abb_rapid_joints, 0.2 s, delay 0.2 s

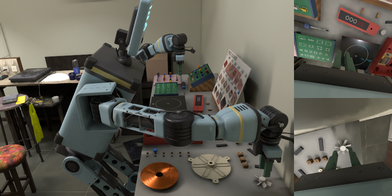R joints 122 37 -93 51 92 -89 15, 662 -382 60, 0 0 -100, -1 -100 0, 34. L joints 131 74 -77 117 104 -110 44, 408 379 197, -1 0 -100, -2 -100 0, 12. Torso joints 358. Base. Camera 326 -1107 673, -9 91 -39, 100 6 -7
T_ROB_R: MoveAbsJ [121.7,36.7,-92.9,50.9,92.0,-89.1,14.8], vmax, fine, tool0;
T_ROB_R: g_MoveTo 34.2;
T_ROB_L: MoveAbsJ [131.1,74.3,-76.8,117.2,104.3,-109.6,44.4], vmax, fine, tool0;
T_ROB_L: g_MoveTo 11.9;
Set_torso [357.5];
Set_base [0.0,0.0,0.0];

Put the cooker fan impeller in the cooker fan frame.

T_ROB_R: MoveAbsJ [121.0,37.0,-92.9,51.6,91.6,-88.2,15.1], vmax, fine, tool0;
Set_base [-0.1,0.0,0.0];
